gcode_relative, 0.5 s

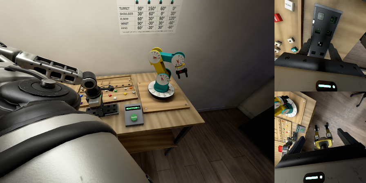R 402 -41 536, 0 0 -100, 0 -100 0, 110. L 178 438 38, 0 0 -100, -56 -83 0, 57. Base. Head 45 43. Camera 99 59 483, 52 52 -68, 71 -71 0

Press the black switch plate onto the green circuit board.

T2 G91 G1 X-0.3 Y0.1 Z-9.8 A0.0 B0.0 C0.0 S48.2
